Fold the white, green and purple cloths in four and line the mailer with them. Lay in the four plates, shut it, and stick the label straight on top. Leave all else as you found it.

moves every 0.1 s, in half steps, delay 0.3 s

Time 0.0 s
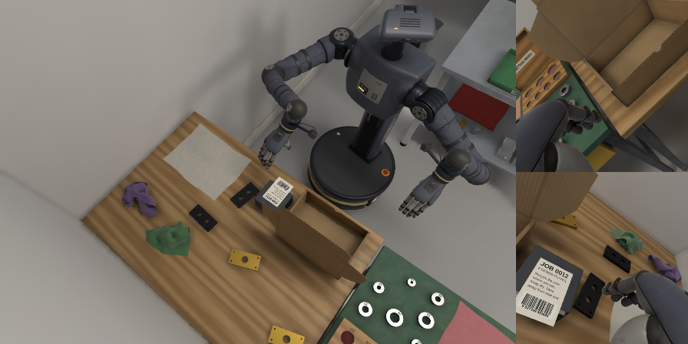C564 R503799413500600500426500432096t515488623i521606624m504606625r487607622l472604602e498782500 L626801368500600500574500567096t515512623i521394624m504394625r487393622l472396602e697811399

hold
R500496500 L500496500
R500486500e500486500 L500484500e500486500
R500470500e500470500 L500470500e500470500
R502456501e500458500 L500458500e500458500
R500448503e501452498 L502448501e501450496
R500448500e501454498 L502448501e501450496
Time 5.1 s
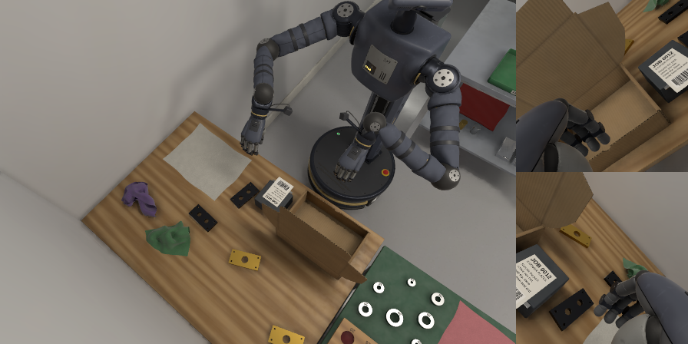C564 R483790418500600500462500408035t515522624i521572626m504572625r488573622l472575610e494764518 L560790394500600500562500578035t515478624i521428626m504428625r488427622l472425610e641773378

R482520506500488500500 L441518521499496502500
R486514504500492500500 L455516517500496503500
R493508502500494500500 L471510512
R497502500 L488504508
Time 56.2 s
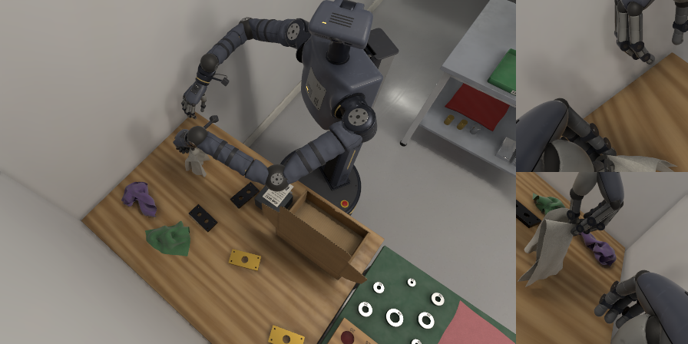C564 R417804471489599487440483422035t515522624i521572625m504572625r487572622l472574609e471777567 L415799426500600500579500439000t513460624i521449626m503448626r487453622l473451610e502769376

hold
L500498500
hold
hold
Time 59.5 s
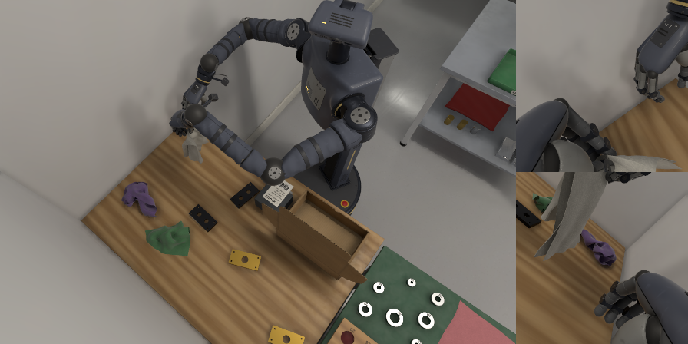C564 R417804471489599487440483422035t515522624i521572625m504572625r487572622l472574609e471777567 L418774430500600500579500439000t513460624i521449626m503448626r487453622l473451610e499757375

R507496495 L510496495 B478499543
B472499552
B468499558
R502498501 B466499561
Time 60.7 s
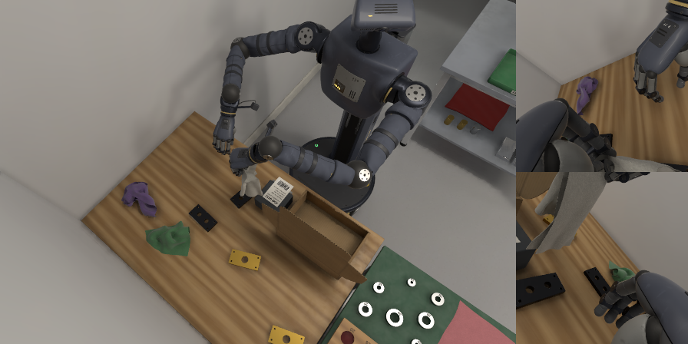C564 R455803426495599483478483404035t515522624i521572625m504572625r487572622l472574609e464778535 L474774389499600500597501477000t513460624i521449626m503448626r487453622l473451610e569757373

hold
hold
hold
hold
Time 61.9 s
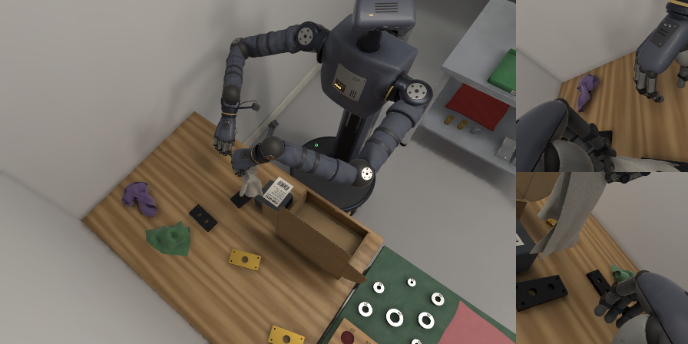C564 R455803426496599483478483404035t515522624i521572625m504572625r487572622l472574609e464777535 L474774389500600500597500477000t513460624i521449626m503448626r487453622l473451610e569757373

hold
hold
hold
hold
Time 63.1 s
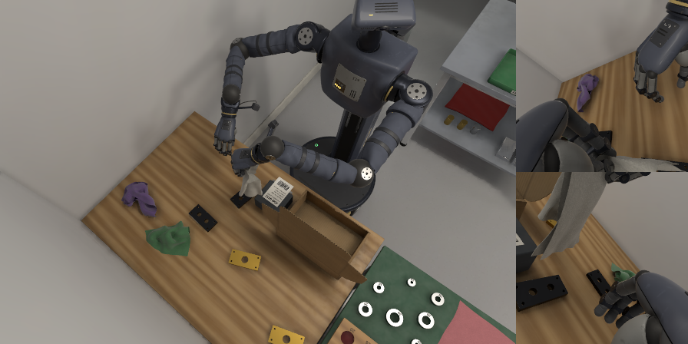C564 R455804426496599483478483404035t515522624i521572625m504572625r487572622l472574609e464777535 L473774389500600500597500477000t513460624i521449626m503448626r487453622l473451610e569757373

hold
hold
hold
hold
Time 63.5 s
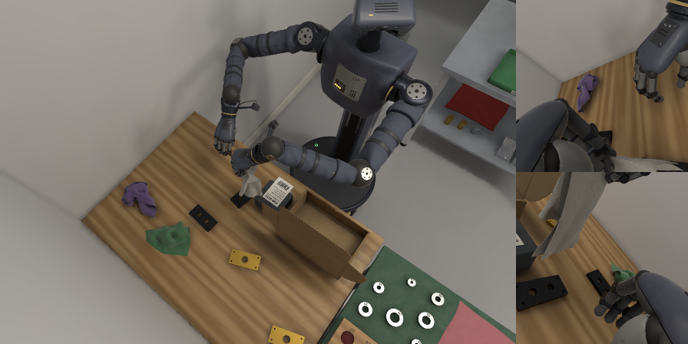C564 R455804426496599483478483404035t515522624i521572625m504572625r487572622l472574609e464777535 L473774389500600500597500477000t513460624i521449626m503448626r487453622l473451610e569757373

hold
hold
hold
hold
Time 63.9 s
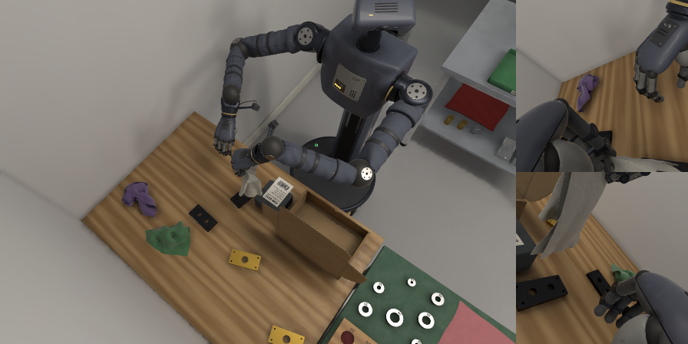C564 R455804426496599483478483404035t515522624i521572625m504572625r487572622l472574609e464777535 L473774389500600500597500477000t513460624i521449626m503448626r487453622l473451610e569757373

L508500499
L520500498500502500500
L538498493500504500500
L553496490500506500500
L562498489500506500500
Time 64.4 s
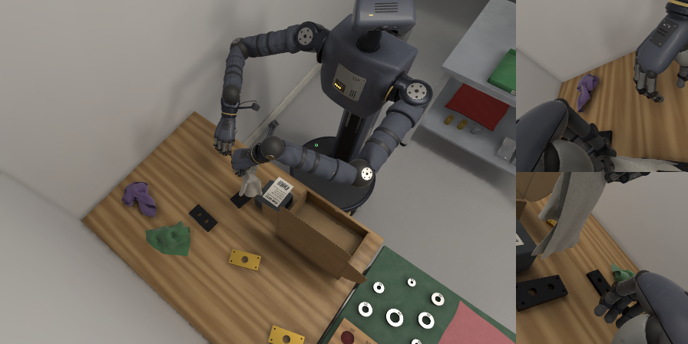C564 R455804426496599483478483404035t515522624i521572625m504572625r487572622l472574609e464777535 L475774389500600500597500477000t513460624i521449626m503448626r487453622l473451610e570758372

L562500489501506498500
L558498487501508498500
L555498484500508500500
L552498479500508500500
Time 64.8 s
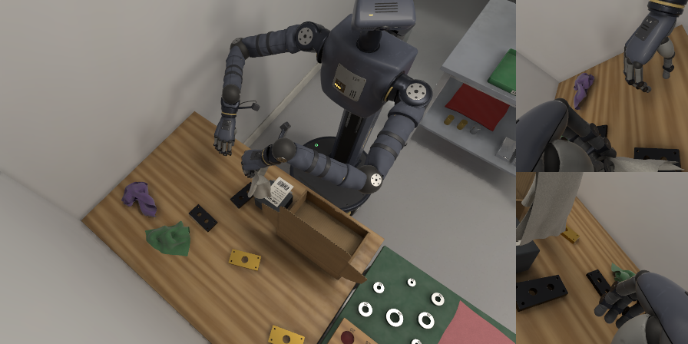C564 R455803426496599483478483404035t515522624i521572625m504572625r487572622l472574609e464777535 L486774387499600500596501473000t513460624i521449626m503448626r487453622l473451610e580761367

L552500473501508498500
L551502467500508497500
L550500466498508499500
L548500465500508500500
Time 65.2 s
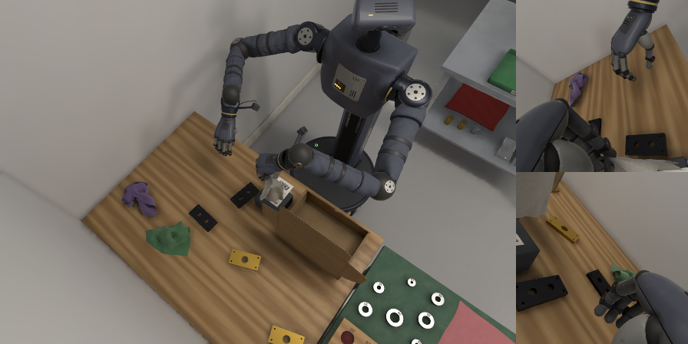C564 R455804426496599483478483404035t515522624i521572625m504572625r487572622l472574609e464777535 L497773383499600500595501468000t513460624i521449626m503448626r487453622l473451610e590764363

L548498465501508498500
L549500463501510498500
L551500462500510500500
L551502462500508500500
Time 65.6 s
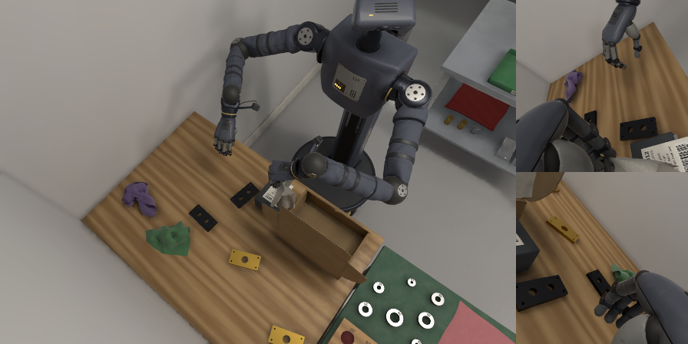C564 R455804426496599483478483404035t515522624i521572625m504572625r487572622l472574609e464777535 L508773375500600500593500462000t513460624i521449626m503448626r487453622l473451610e599765360

L549500463500508500500
L549500463500510500500
L550500466501510498500e542490494
L548502465501508498500e538492495
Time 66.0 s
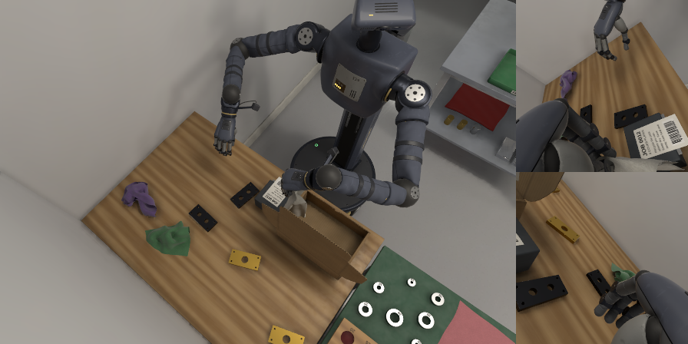C564 R455804426496599483478483404035t515522624i521572625m504572625r487572622l472574609e464777535 L519774367500600500590500456000t513460624i521449626m503448626r487453622l473451610e608765358

L547502463500508500500
L547502463500508500500
L548500465498508499500
L547502466498508499500
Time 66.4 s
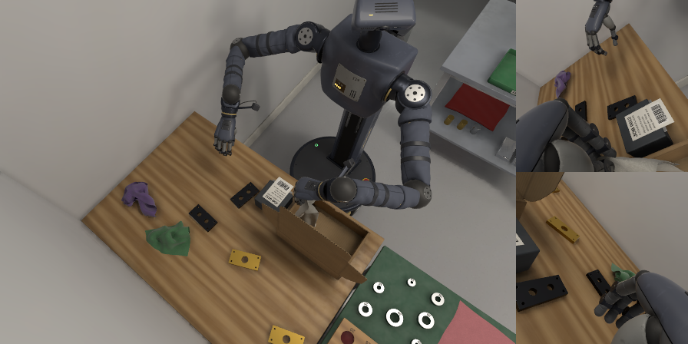C564 R455803426496598483478483404035t515522624i521572625m504572625r487572622l472574609e464777535 L529774359500600500587500450000t513460624i521449626m503448626r487453622l473451610e616765358

L547506466500506500500
L549510463501506498500
L552514460501506498500
L551520462500506500500
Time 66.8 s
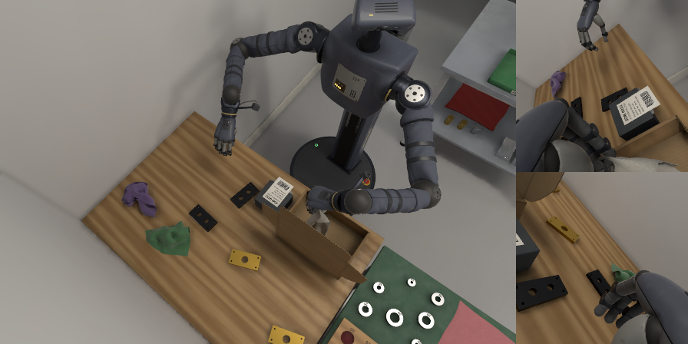C564 R455804426496599483478483404035t515522624i521572625m504572625r487572622l472574609e464777535 L539774351500600500583500445000t513460624i521449626m503448626r487453622l473451610e623764358

L552526463498506499500
L550530466
L541532470500504500500
L531536476
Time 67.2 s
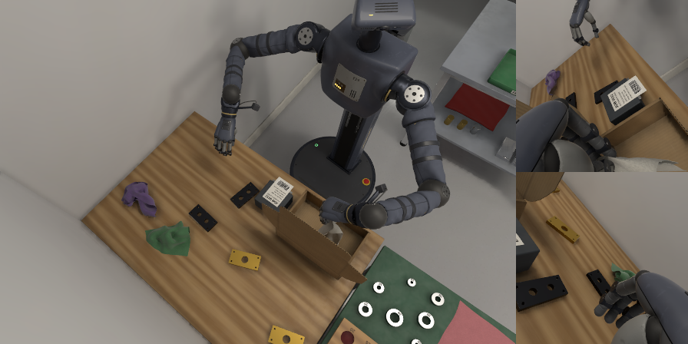C564 R455804426496599483478483404035t515522624i521572625m504572625r487572622l472574609e464777535 L550778343500600500581500441000t513460624i521449626m503448626r487453622l473451610e631765358

L520542483
L515548489
L511550493
L505540497
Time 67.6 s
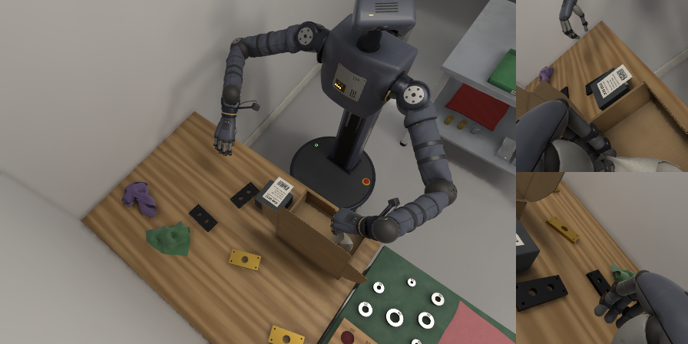C564 R455803426496599483478483404035t515522624i521572625m504572625r487572622l472574609e464777535 L558786337500600500580500439000t513460624i521449626m503448626r487453622l473451610e636767360

L501526498
hold
hold
hold
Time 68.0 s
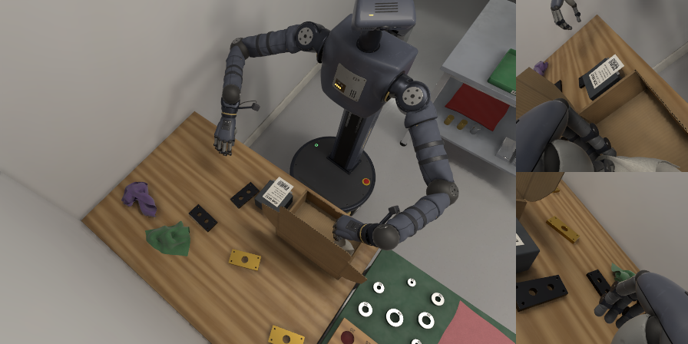C564 R455803426496599483478483404035t515522624i521572625m504572625r487572622l472574609e464777535 L560795335500600500580500439000t513460624i521449626m503448626r487453622l473451610e638770361

hold
hold
L499500502
hold
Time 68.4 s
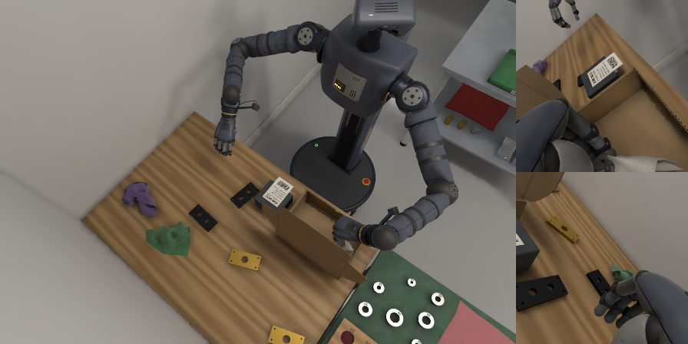C564 R455804426496599483478483404035t515522624i521572625m504572625r487572622l472574609e464777535 L560796335500600500580500439000t513460624i521449626m503448626r487453622l473451610e638770361

hold
hold
hold
hold
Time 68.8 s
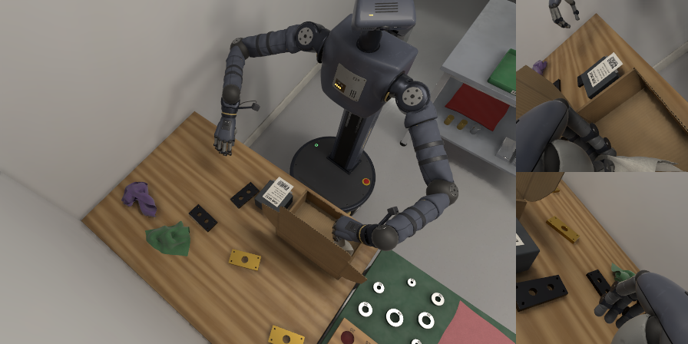C564 R455804426496599483478483404035t515522624i521572625m504572625r487572622l472574609e464777535 L560796335500600500580500439000t513460624i521449626m503448626r487453622l473451610e638770361

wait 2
L500502500
L498508496
L494518492
L491524489500502500500
L491528492e493504499
L494528495
L497526500
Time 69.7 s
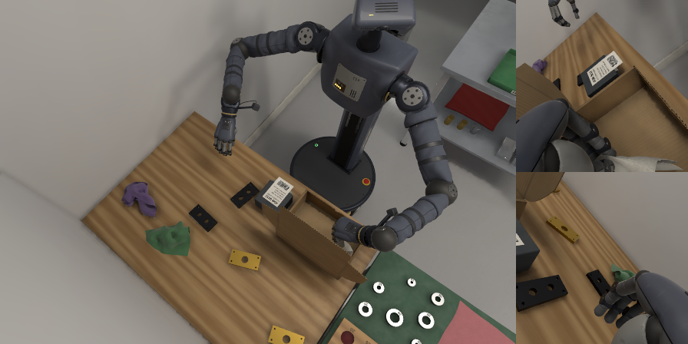C564 R455803426496599483478483404035t515522624i521572625m504572625r487572622l472574609e464777535 L559798334500600500579500439000t513460624i521449626m503448626r487453622l473451610e636771361

L495526506
L491526511
L490524512
L487522515
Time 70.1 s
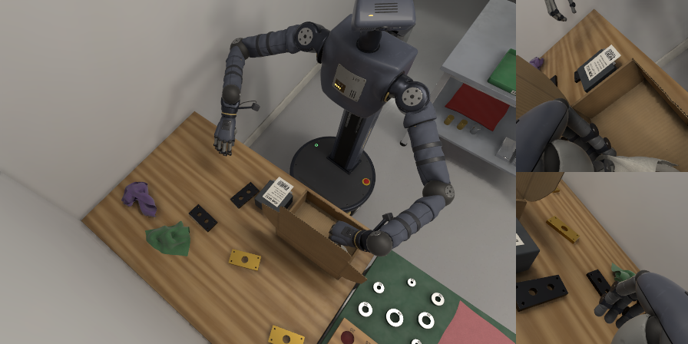C564 R455804426496599483478483404035t515522624i521572625m504572625r487572622l472574609e464778535 L558804334500600500579500439000t513460624i521449626m503448626r487453622l473451610e636773362

L485522518
L483522517
L483522517
L483522520
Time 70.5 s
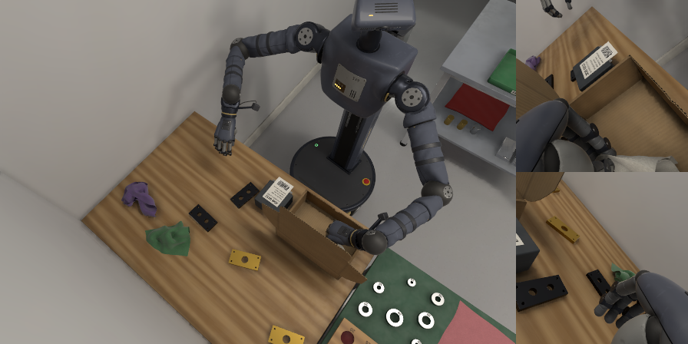C564 R455804426496599483478483404035t515522624i521572625m504572625r487572622l472574609e464778535 L555810336500600500579500439000t513460624i521449626m503448626r487453622l473451610e635775363

L482522521
L482522521
L482522519
L483520517
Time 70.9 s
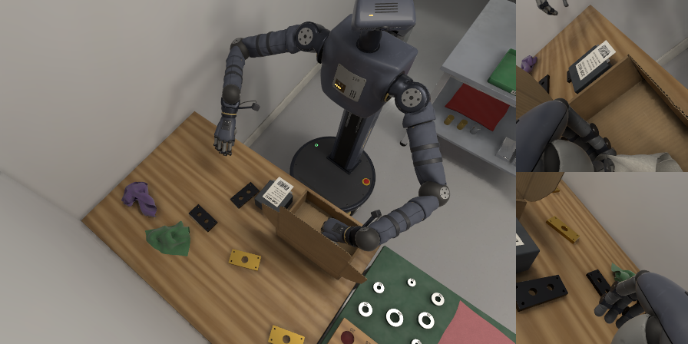C564 R455804426496599483478483404035t515522624i521572625m504572625r487572622l472574609e464778535 L551815341500600500579500439000t513460624i521449626m503448626r487453622l473451610e634778364

L483520517
L484522516
L484524516
L484524516
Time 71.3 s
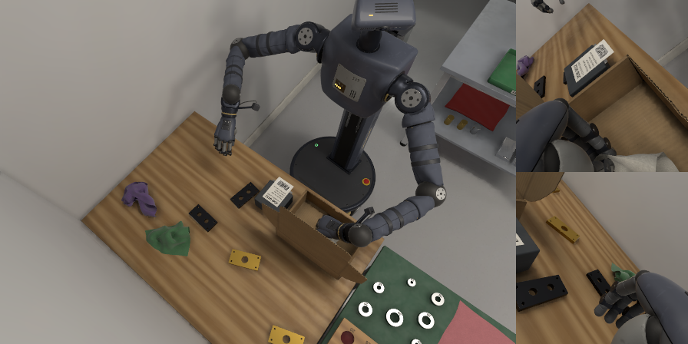C564 R455804426496599483478483404035t515522624i521572625m504572625r487572622l472574609e464778535 L548819345500600500579500439000t513460624i521449626m503448626r487453622l473451610e632781365

L483522517
L485522518
L485522518
L484522516
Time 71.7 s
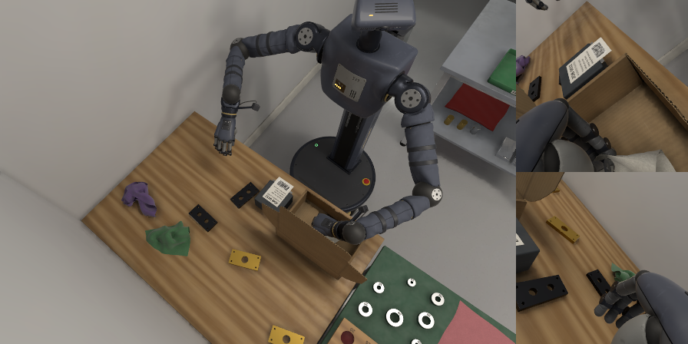C564 R455804426496599483478483404035t515522624i521572625m504572625r487572622l472574609e464778535 L544824348500600500579500439000t513460624i521449626m503448626r487453622l473451610e630783366

L484522516
L484522516
L484522516
L483522514
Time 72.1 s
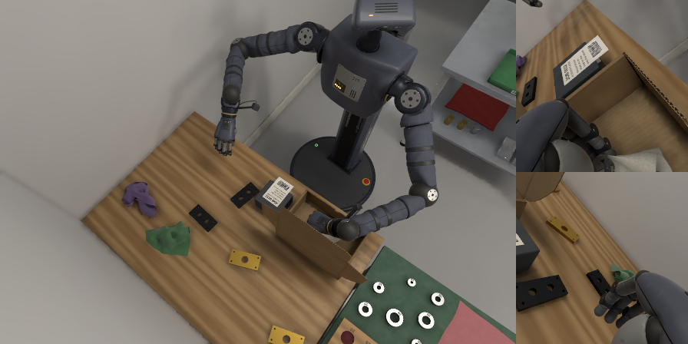C564 R455803426496599483478483404035t515522624i521572625m504572625r487572622l472574609e464778535 L541829352500600500579500439000t513460624i521449626m503448626r487453622l473451610e628786367

L483522514
L483520514
L484518516
L488514511
